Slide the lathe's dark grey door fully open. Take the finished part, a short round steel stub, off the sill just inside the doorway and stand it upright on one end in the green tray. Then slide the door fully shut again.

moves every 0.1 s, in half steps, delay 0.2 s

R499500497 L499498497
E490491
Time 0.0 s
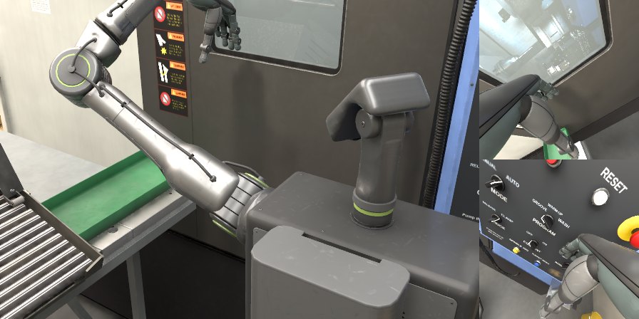C527 R670617440500600500554500584114t518487647i525624648m505625649r485625645l467623622e677583336 L490592576500600499445499416115t518513647i525376648m505375649r485375645l467377622e420591517

E465470
E432441
R501498496 E403416
R501498496 E388404
E393408
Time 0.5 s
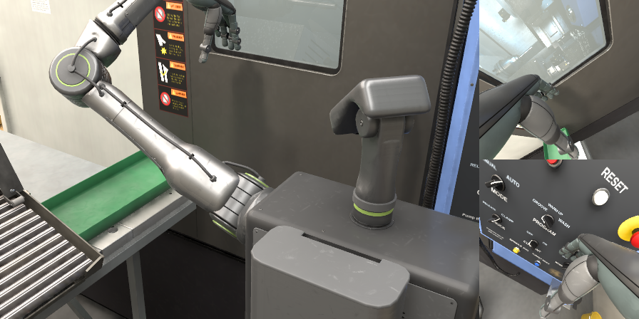C527 R670618440500600500554500584114t518487647i525624648m505625649r485625645l467623622e677583336 L490592576500600499445499416115t518513647i525376648m505375649r485375645l467377622e420591517

E417429
hold
hold
hold
hold
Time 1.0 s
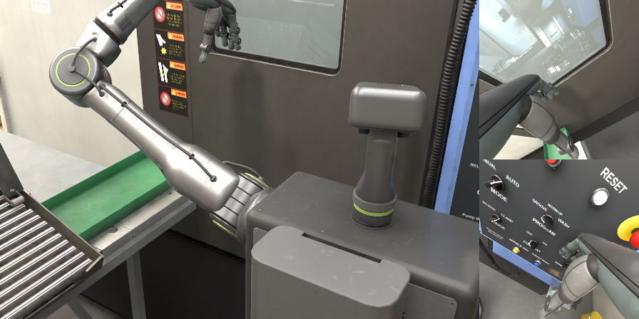C527 R670617440500600500554500584114t518487647i525624648m505625649r485625645l467623622e677583336 L490592576500600499445499416115t518513647i525376648m505375649r485375645l467377622e420591517

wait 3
E500505
E500526
E500553
E500574
E500573
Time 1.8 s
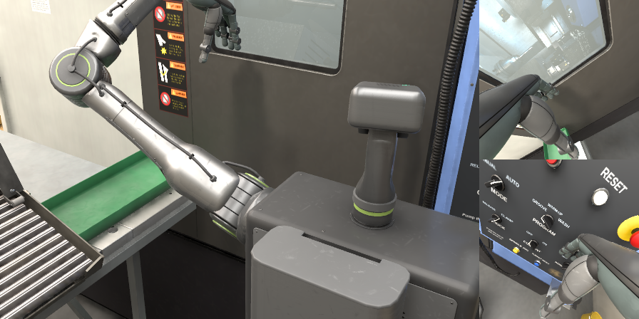C527 R670617440500600500554500584114t518487647i525624648m505625649r485625645l467623622e677583336 L490592576500600499445499416115t518513647i525376648m505375649r485375645l467377622e420591517

E500551
hold
hold
hold
hold
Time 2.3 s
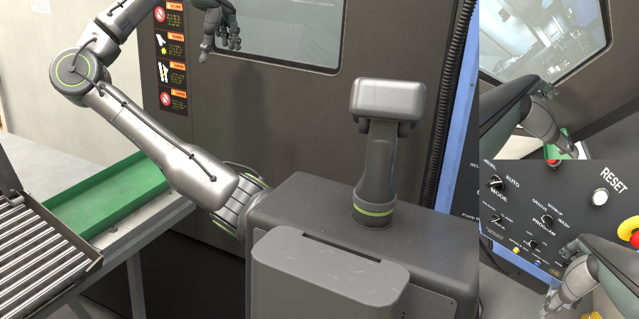C527 R670617440500600500554500584114t518487647i525624648m505625649r485625645l467623622e677583336 L490592576500600499445499416115t518513647i525376648m505375649r485375645l467377622e420591517

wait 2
L509504493502508501500t500499501i500502501m500502500r500502500l500501501
L518510489502514501500t500495501i500505501m500505500r500505500l500504502
L527514484505522503500t500492501i500506501m500508500r500508500l500506503
L532518482505526503500t500493501i500505500m500505500r500505500l500507503
L536518479505528503500t500495500i500504500m500505500r500505500
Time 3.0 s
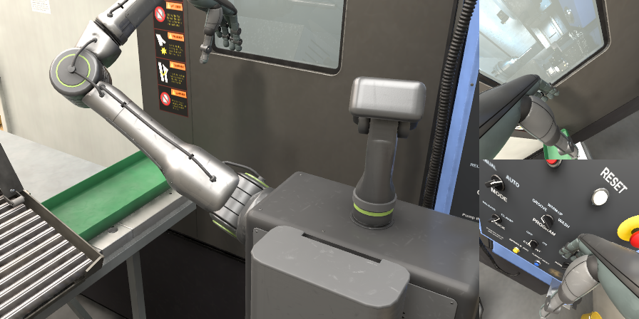C527 R670617440500600500554500584114t518487647i525624648m505625649r485625645l467623622e677583336 L491593576499600500442500419112t518509648i525380649m505379649r485379645l467380624e420592519

L539520476507530504500t500497500i500503500m500505500r500505500
L540522474507532504500t500497500i500501500m500501500r500504500
L544524473507536504500t500483501i500509501m500504500e508536543
L545526475507538504500t500499500i500501500m500501500e507526533
L547526474509538502500t500494500i500503500m500504500e505512519
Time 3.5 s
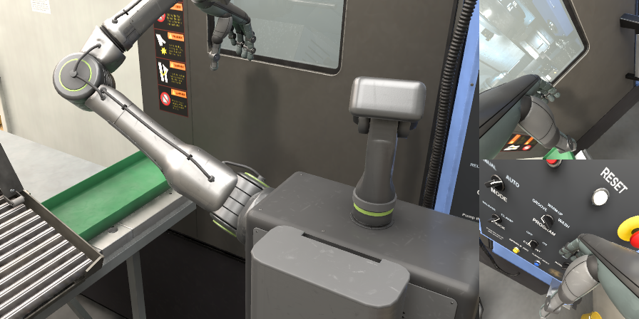C527 R670617440500600500554500584114t518487647i525624648m505625649r485625645l467623622e677583336 L499597572497600505426501432097t518501648i525386650m505386649r485387645l467386626e421597524

L549528474509540504500t500508499i500497499m500499500l501502501e502510506
L548528470511542501500t500506499m500499500e507516523
L549528467511542501500e511532540
L551530469511544501500e522548562
L553532468513544501500
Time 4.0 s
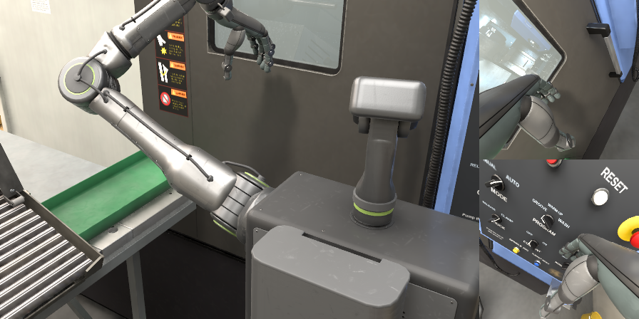C527 R670617439500600500554500584114t518487647i525624648m505625649r485625645l467623622e677583336 L508603567496599513411503455095t518500648i525388649m505388649r485387645l467388627e422600529

L555532468513546501500
L557532465513548501500
L556532463515548500500
L557536465515548500500
L557536467515548500500
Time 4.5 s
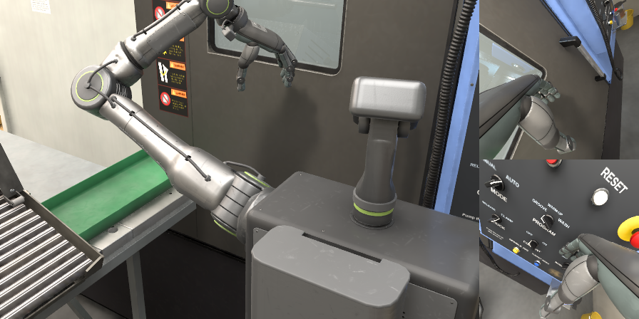C527 R670617440500600500554500584114t518487647i525624648m505625649r485625645l467623622e677583336 L519610562501597522401504486096t518501648i525388649m505387649r485387645l468388627e427609541

L555536466514548498500
L555536466516548498500
L554538462516548498500
L553538460515548496500
L553536460515548496500
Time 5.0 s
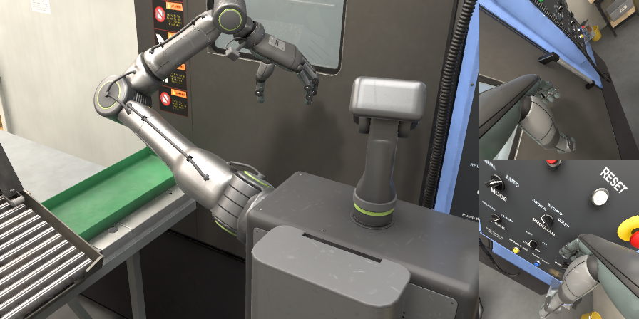C527 R671618440500600500554500584114t518487647i525624648m505625649r485625645l467623622e677583336 L531617556510594531402504519096t518501648i525388649m505387649r485387645l468388627e435618552

L554536462515548494500
L552536462517548493500
L550536463516546491500
L548538464516544491500
L548536465516542491500
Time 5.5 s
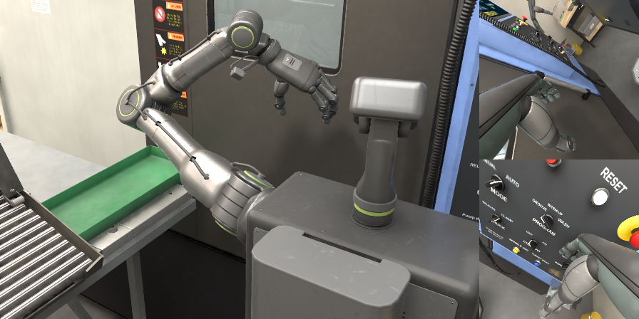C527 R671618440500600500554500584114t518487647i525624648m505625649r485625645l467623622e677583336 L543625549524590536414503551096t518501648i525388649m505387649r485387645l468388627e446628562

L549536467516542489500
L548534472516540489500
L547534474513538488500
L545532475513536488500
L545530475513532488500
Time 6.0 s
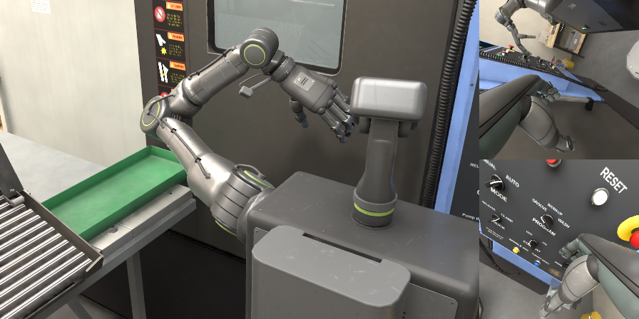C527 R671618440500600500554500584114t518487647i525624648m505625649r485625645l467623622e677583336 L553632543541584537432501573096t518501648i525388649m505387649r485387645l468388627e459640570

L543528477511530487500
L545528481511528487500
L544526486509526487500
L540526489509522487500
L539524491507518488500
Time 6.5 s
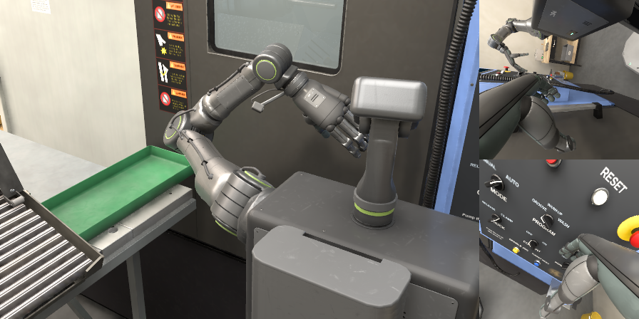C527 R671618440500600500554500584114t518487647i525624648m505625649r485625645l467623622e677583336 L563638539555577533450499586096t518501648i525388649m505387649r485387645l468388627e472653575

L535522492507516488500
L533520493505514488500
L530518496505512488500
L526516497503510489500
L516512498
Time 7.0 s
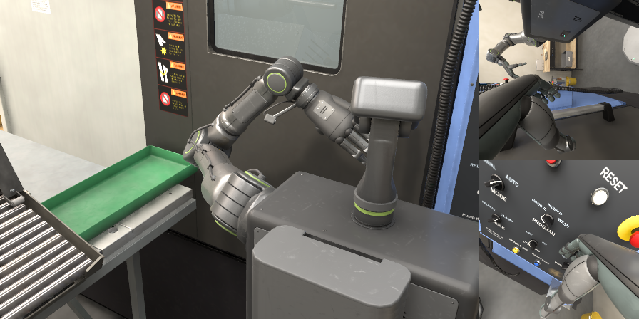C527 R671618440500600500554500584114t518487647i525624648m505625649r485625645l467623622e677583336 L572643537565570529461499592096t518501648i525388649m505387649r485387645l468388627e482664575

L508506498
hold
hold
hold
hold
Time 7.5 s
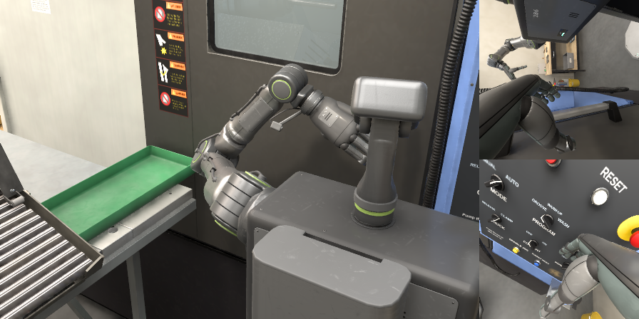C527 R671618440500600500554500584114t518487647i525624648m505625649r485625645l467623622e677583336 L575644537569567527464499593096t518501648i525388649m505387649r485387645l468388627e485668575

hold
L496498499
hold
hold
L497498497
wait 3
L508498498t500495500i500503500m500504500r500504500l500508503
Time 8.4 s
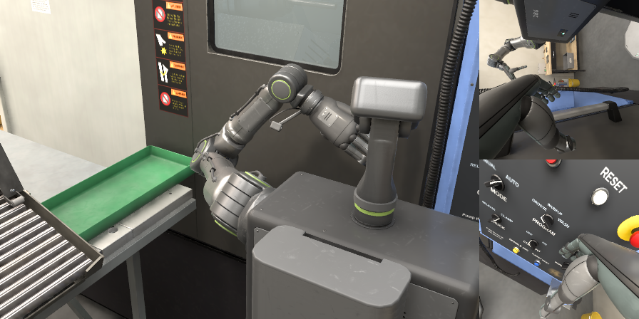C527 R671618440500600500554500584114t518487647i525624648m505625649r485625645l467623622e677583336 L575644537569567527464499593096t518501648i525388649m505387649r485387645l468388627e484668575

L518498497t500492500i500507500m500507500r500507500
L530500498t500494500i500510500m500510500r500510500
L536500496t500494500i500505500m500505500r500505500l500502500
L541500497t500495500i500505500m500505500r500505500
L543500496t500489500i500505500m500502500
L543502496t500499500i500501500m500501500r500501500
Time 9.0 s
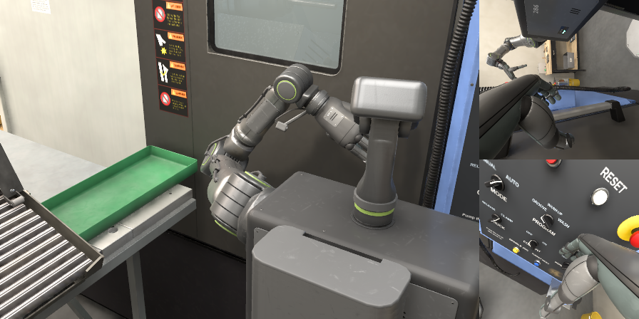C527 R671618440500600500554500584114t518487647i525624648m505625649r485625645l467623622e677583336 L580645537569567527464499593078t518493648i525397649m505397649r485396645l468396630e496672575

L542504494t500501500i501500500m500501500r500501500
L538502493t500503500i500499500
L532502495
L520500496
hold
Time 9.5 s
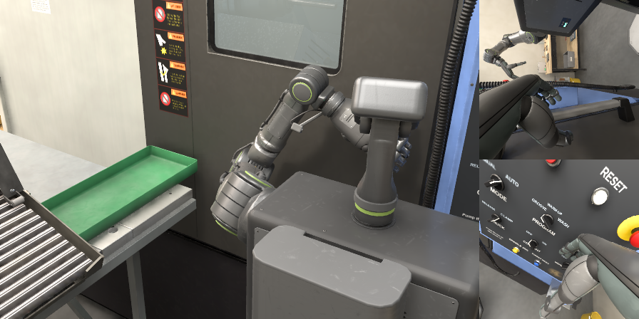C527 R671618440500600500554500584114t518487647i525624648m505625649r485625645l467623622e677583336 L588645536569567527464499593073t518489648i525399649m505399649r485399645l467396630e513677574

hold
L498498499
hold
hold
Lt500496500i500503500m500504500r500503500l500504500
Lt500495500i500505500m500505500r500505500l500505500
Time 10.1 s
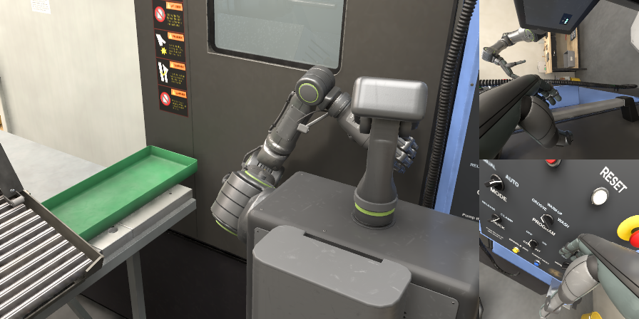C527 R671618439500600500554500584114t518487647i525624648m505625649r485625645l467623622e677583336 L590645536569567527464499593073t518489648i525399649m505399649r485399645l467396630e516678573

Lt500495500i500505500m500505500r500505500l500505500
Lt500496500i500505500m500505500r500505500l500505500
Lt500496500i500505500m500505500r500505500l500505500
Lt500496500i500505500m500505500r500505500l500505500
Lt500496500i500505500m500505500r500505500l500505500
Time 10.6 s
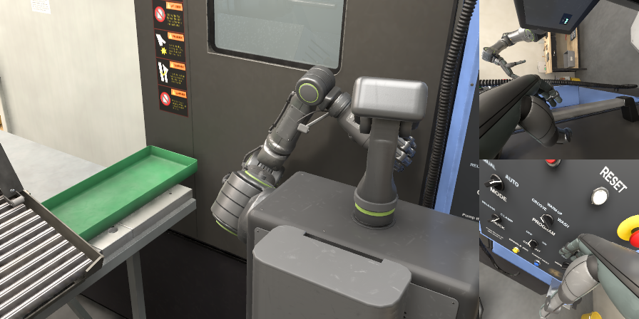C527 R671618439500600500554500584114t518487647i525624648m505625649r485625645l467623622e677583336 L590645536569567527464499593058t518483648i525407649m505407649r485407645l468405630e516678573

Lt500496500i500505500m500505500r500505500l500505500
Lt500496500i500505500m500505500r500505500l500505500
Lt500496500i500505500m500505500r500505500l500505500
Lt500496500i500505500m500505500r500505500l500505500
Lt500496500i500505500m500505500r500505500l500505500
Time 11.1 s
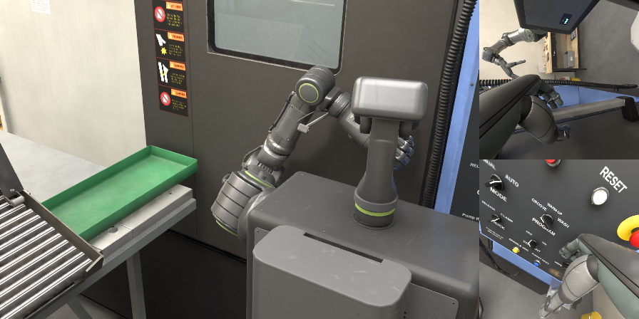C527 R671618439500600500554500584114t518487647i525624648m505625649r485625645l467623622e677583336 L590645536569567527464499593044t518477648i525415649m505415649r485415645l467413630e516678573

Lt499496500i500505500m500505500r500505500l500505500
Lt499496500i500505500m500505500r500505500l500505500
Lt500495500i500505500m500505500r500505500l500505500
Lt500495500i500505500m500505500r500505500l500505500
Lt500495500i500500499m500505500r500505500l500505500
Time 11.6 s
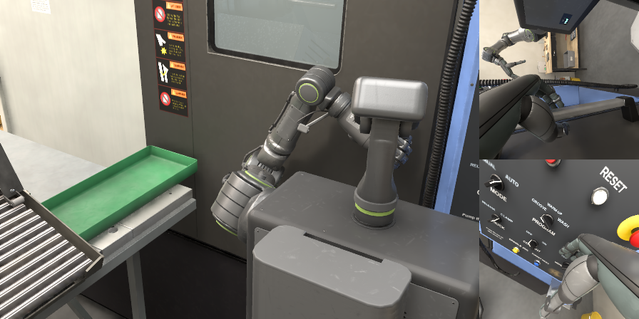C527 R671618439500600500554500584114t518487647i525624648m505625649r485625645l467623622e677583336 L590645536569567527464499593030t518470648i525422649m505423649r485423645l467421630e516678573

Lt500495500i500499500m500505500r500505500l500505500
Lt500500499m500505500r500505500l500505500
Lt500501500m500505500r500505500l500505500
Lm500505500r500505500l500505500
Lt500499500i500502499m500501499r500502500l500501500
